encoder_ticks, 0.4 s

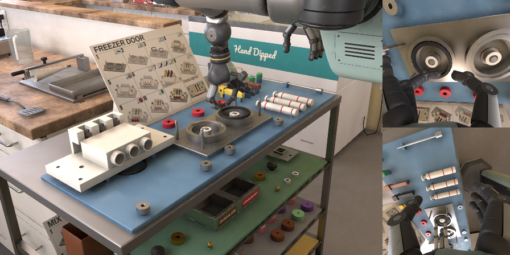R joints 127 65 -125 130 -80 11 -19, 402 -328 205, 0 0 -100, -98 18 0, 100, tips 0 -59 145, 23 58 146, 0 58 146, -23 57 147. L joints 92 8 -107 89 -67 5 71, 498 -36 84, -2 -10 -99, 18 98 -11, 19, tips 0 19 131, 23 -102 129, 0 -17 132, -23 -102 130. Torso joints 854. Base. Camera -231 934 566, 61 -68 -42, -75 -66 -4
3491,2790,631,3523,1132,2173,1831,100,0,-59,145,23,58,146,0,58,146,-23,57,147,3100,2144,827,3065,1283,2101,2856,19,0,19,131,23,-102,129,0,-17,132,-23,-102,130,854,0,0,2048

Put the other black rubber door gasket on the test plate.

3491,2790,631,3522,1132,2173,1831,100,0,-60,145,23,58,146,0,59,146,-23,58,147,3100,2144,827,3065,1283,2102,2855,126,0,72,146,23,-74,146,0,-73,147,-23,-74,146,854,0,0,2048
